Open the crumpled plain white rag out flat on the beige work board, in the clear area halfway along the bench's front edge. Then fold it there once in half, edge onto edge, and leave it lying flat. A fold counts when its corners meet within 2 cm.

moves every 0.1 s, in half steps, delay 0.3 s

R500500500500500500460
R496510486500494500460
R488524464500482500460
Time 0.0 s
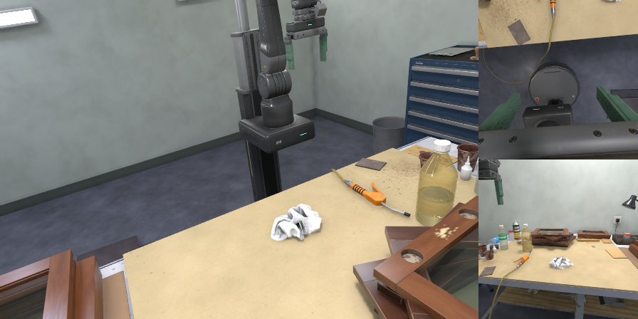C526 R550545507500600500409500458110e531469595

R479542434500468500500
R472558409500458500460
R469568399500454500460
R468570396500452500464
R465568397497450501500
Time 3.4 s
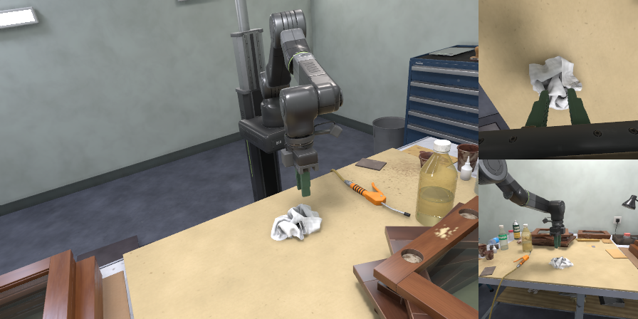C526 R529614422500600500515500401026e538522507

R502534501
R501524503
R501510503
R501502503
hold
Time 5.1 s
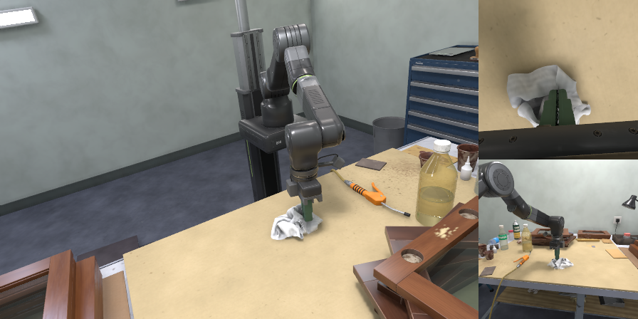C526 R529630423500600500515500401002e538526504

hold
R505480503500502500500
R511458506500504500500
R518428510500508500500
R523406513500510500500
R526392512500508500500
R530392512500508500500
R536396513500512500500
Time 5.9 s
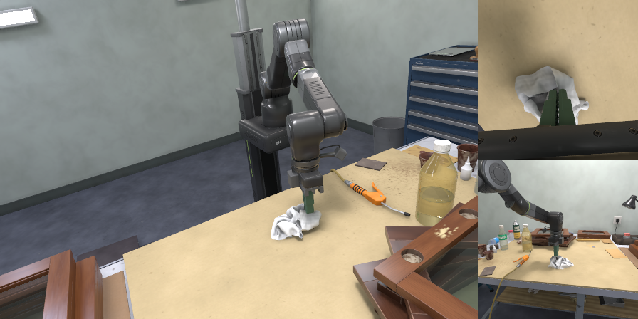C526 R532619424500600500511500401002e540519509

R543400517500516500500
R548404522500526500500
R555406524500538500500
R560408524500540500500
R562410525500536500500
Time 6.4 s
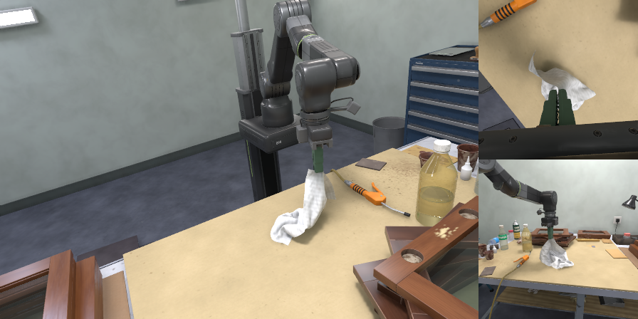C526 R541592428500600500499500400002e544506518

R561412526500536500500
R561412526500536500500
R562412525501536498500
R560416524501534498500
R542438519502524501500
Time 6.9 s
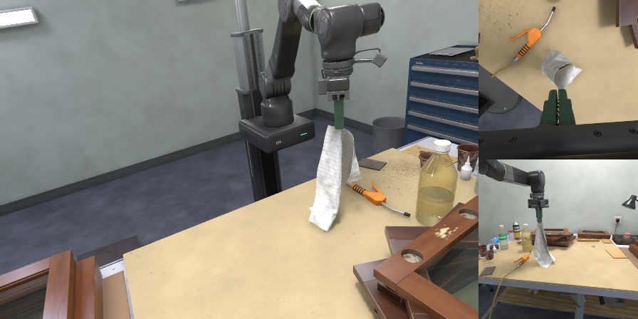C526 R557567434500600499464499407002e550499527

R526464512500514500500
R511486506
R503494504500502500500
hold
hold
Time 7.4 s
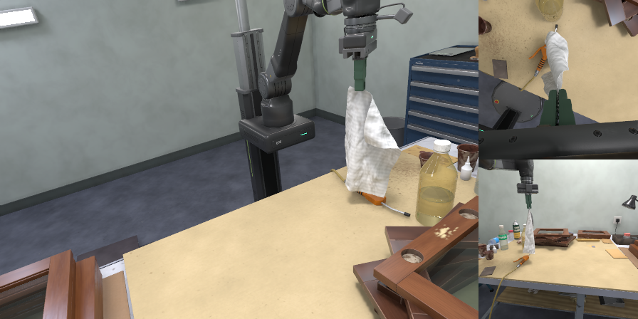C526 R569551438500600500444500417002e554497530

hold
hold
hold
R498500504
hold
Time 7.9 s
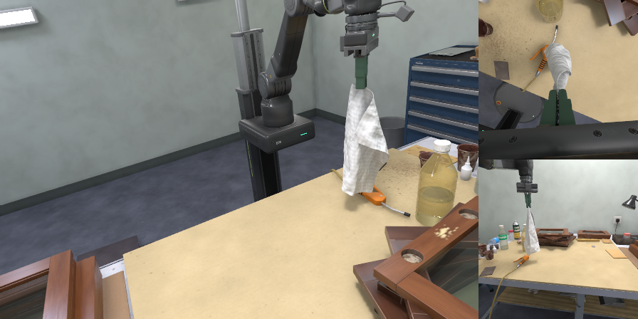C526 R569551438500600500444500417002e554498530

hold
hold
hold
R499498502
hold
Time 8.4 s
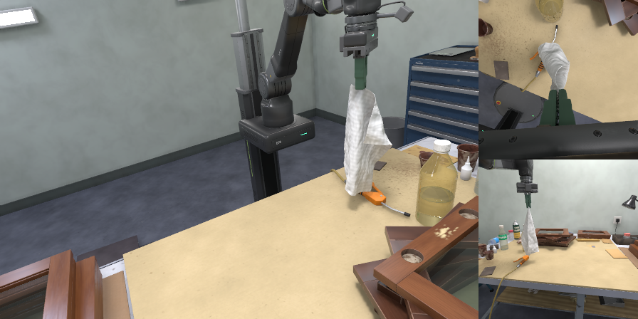C526 R569551438500600500444500417002e554497530

R493510496
R481528485
R467550473
R457566465
R453576461
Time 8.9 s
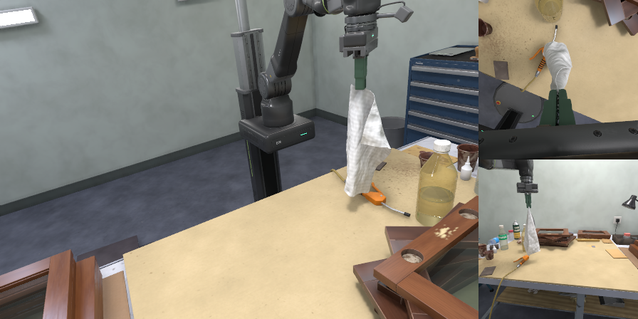C526 R568553437500600500444500417002e553499528

R451576460
R451576460
R451576460
R452576458
R452576458
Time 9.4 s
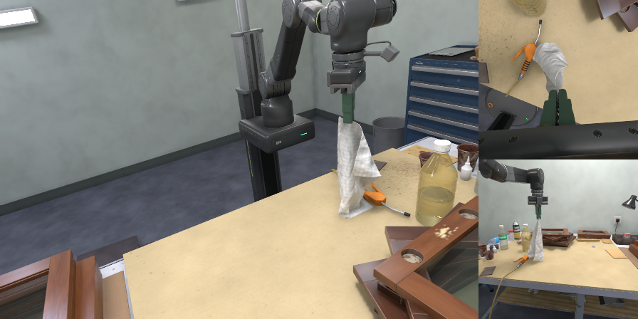C526 R556572427500600500444500417002e549508518

R453574461
R451574460
R453572461496500500500
R453572461490500501500
R453566461486500501500
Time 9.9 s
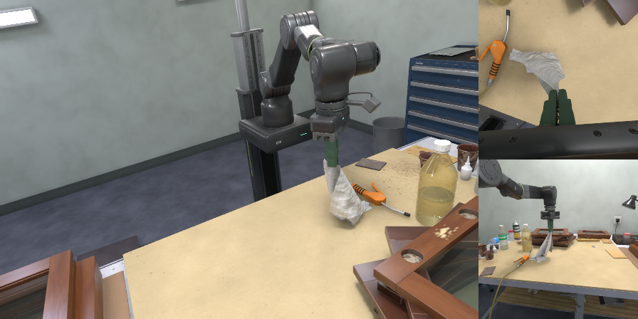C526 R543593415500600500444500417002e544524506

R453566461486500501500
R456566460486500501500
R456566460484500500500
R455564462484500500500
R453564461481500501500
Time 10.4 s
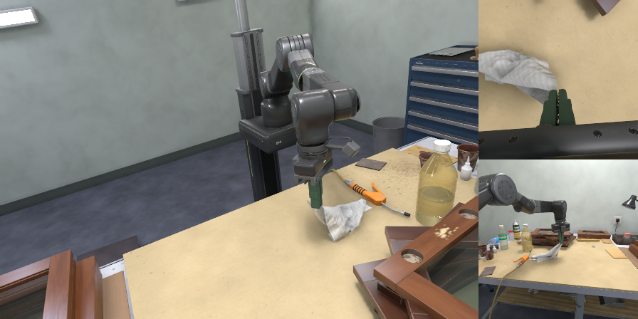C526 R530613403499600491444493417002e538538499

R455556462480502503500
R460546464483502502500
R467532473486500501500
R477520480487500502500
R487506491492500502500
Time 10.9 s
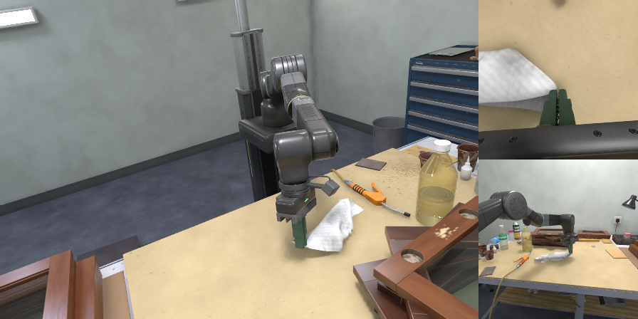C526 R518630392499597476444480420002e532550494

R495500497
hold
R501498503
hold
hold
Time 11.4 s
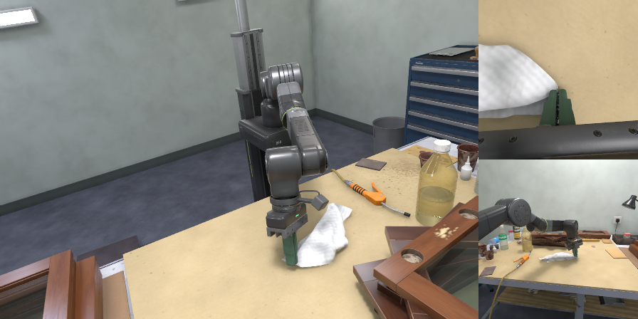C526 R513634388498595469444473421002e530553494

hold
R503496504
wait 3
R502498501500500500529
hold
hold
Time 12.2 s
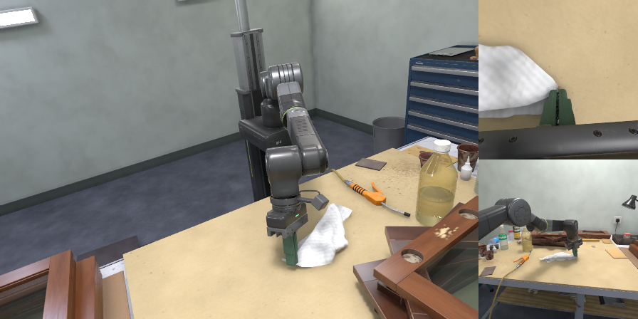C526 R514634388498595469444473421002e531552494

hold
hold
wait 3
R501492503
R501470503
R507446508
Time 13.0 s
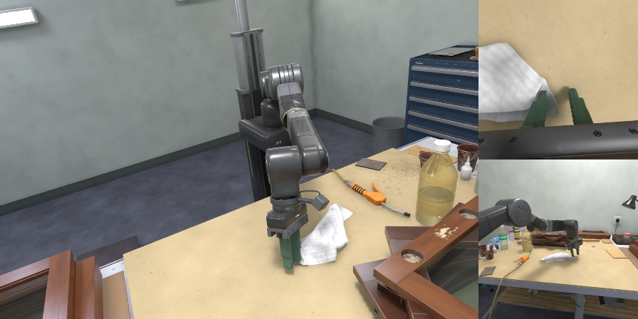C526 R514634388498595470444474421031e531553494

R524424527504504502500
R543412546509508505500
R560410560512512507500
R567416569515512506500
R568420572517512507500
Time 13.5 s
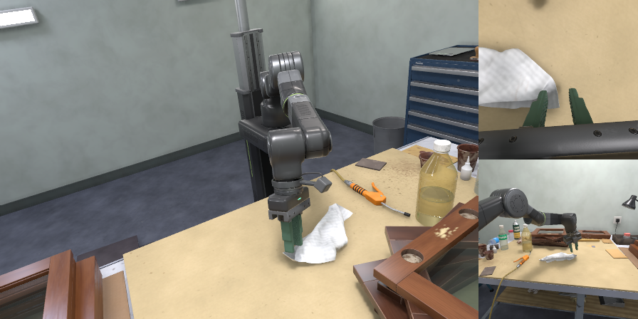C526 R518619393495596472443475422031e534539498

R567420573517512507500
R570420572517514507500
R565424568517512507500
R551442553513510505500
R533462536508506502500
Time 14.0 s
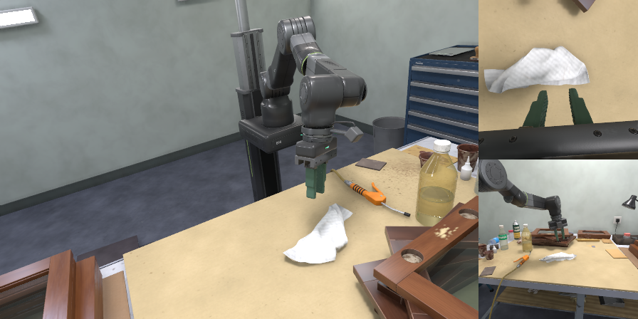C526 R536597411487598487435482426031e545519509

R515482518
hold
R499498502
hold
hold
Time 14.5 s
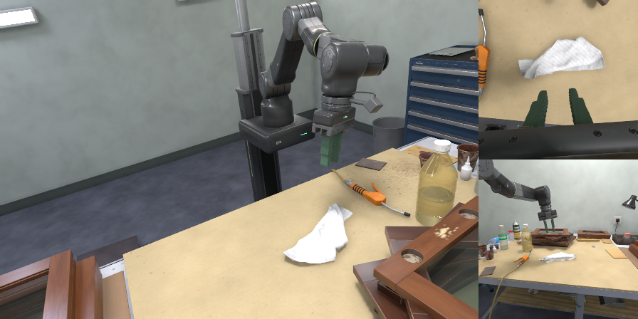C526 R544589419484599494432485428031e549514514

R502500501500504500500
R500512496496516498500
R499528486493532496500
R496542477489548494500
R498552471488558493500
R497554469486564492500
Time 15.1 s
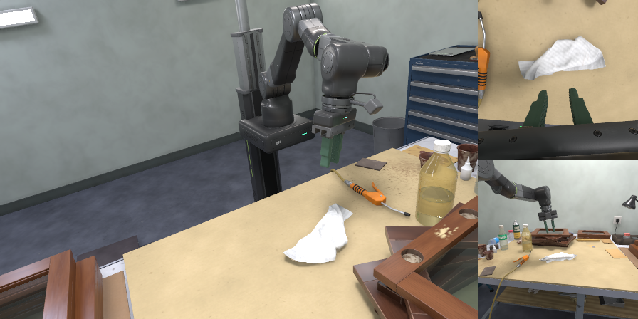C526 R544591418485599494426484435031e549516512

R497556469486564492500
R496556470483564493500
R498556471483564493500
R498554470486564492500
R497554469486564492500
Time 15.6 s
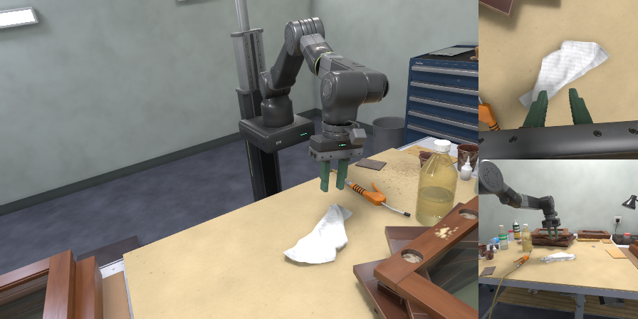C526 R543605409487599490402485486031e549527505

R495556468483566493500
R496552470483564493500
R497546476486560492500
R498542478488554493500
R499546486491534495500
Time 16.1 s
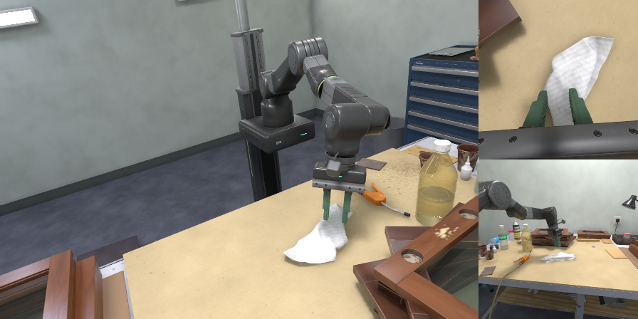C526 R542621400485598485412494546031e549542499

R499552493
R501540498
R501526503
R501510503
hold
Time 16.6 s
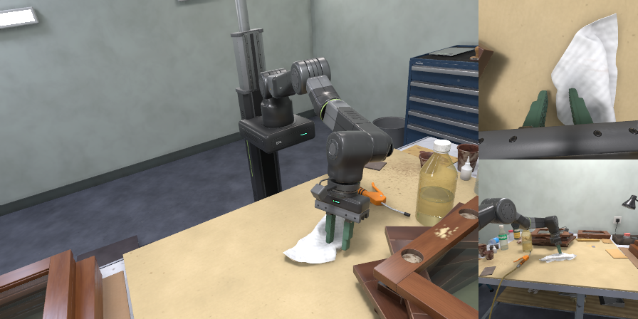C526 R541634396484597483430502572031e550554495

hold
hold
hold
R491504513500500500469
R483504523
R484504521
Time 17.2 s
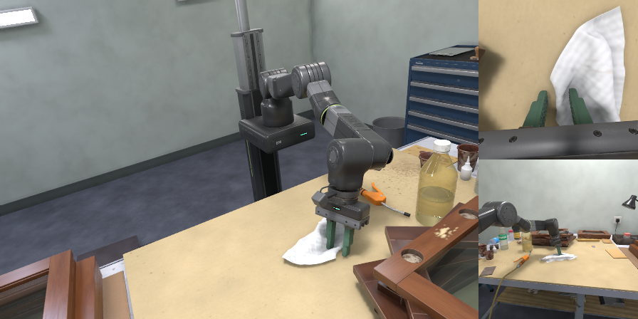C526 R541636396484597483430502572031e550555495

hold
hold
hold
R501504503
hold
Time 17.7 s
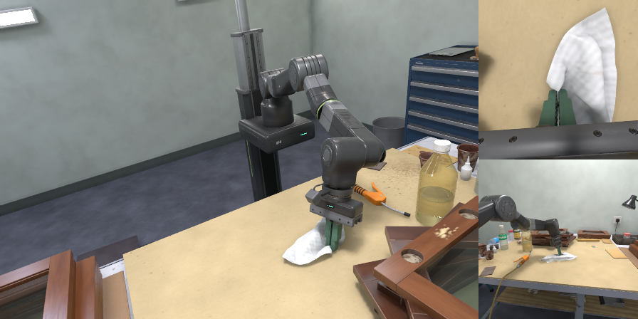C526 R539636399484597483430502572002e548549496

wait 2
R496486507502496501500
R488466514503490499500
R476440523504486497500
R467426535506484497500
R457430545508482498500
R449446552508482498500
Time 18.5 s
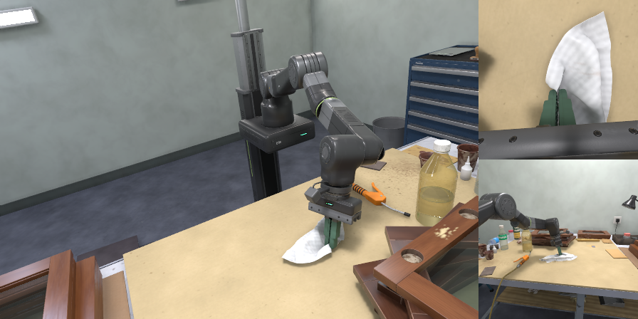C526 R537632400485597483427501568002e546542498

R440468559506482497500
R437490561506482497500
R437516561506482497500
R440534559508480498500
R441544557508482498500
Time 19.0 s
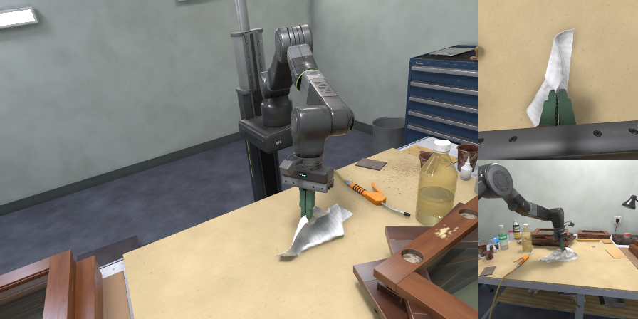C526 R523618413491599487417500556002e537523506

R440542551505484498500
R431534542505482498500
R423522533506482497500
R419516524506484497500
R422510514505484498500
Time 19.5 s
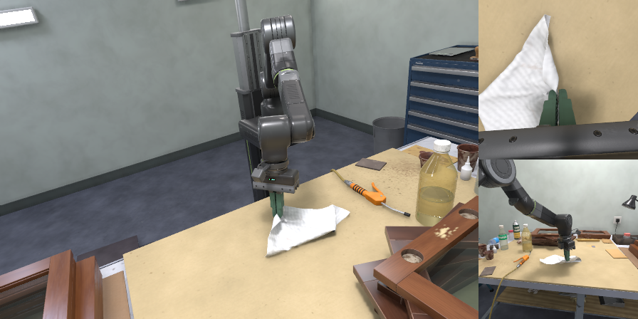C526 R506628427495600492409499541002e526519508

R427508503505484498500
R433506497505486498500
R438504493505488498500
R440504492503488499500
R453504495503490499500
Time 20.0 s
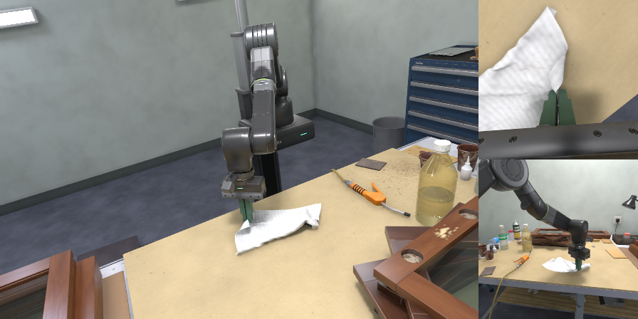C526 R485632430499600497403500526002e514525505

R470500497
R487500499500496500500
hold
hold
hold
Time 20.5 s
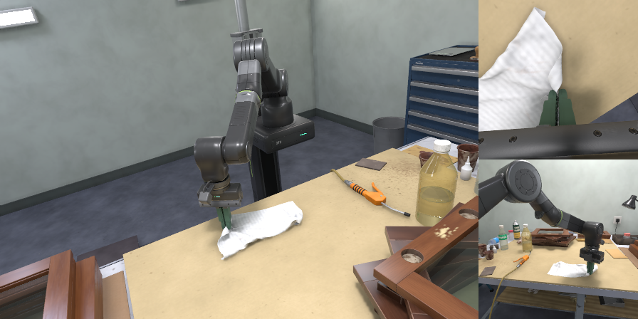C526 R473633428500600500402500518002e507532503

hold
R501496503500500500528
hold
hold
hold
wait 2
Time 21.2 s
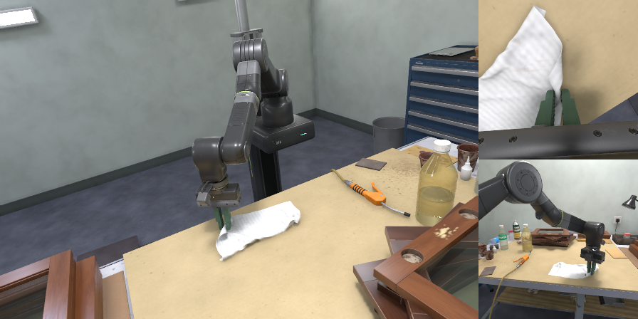C526 R473633428500600500401500517030e507532503

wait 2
R502496501
R502482501
R504462502
R513434501502494501500
R527416497506486501500
R544406490511474504500
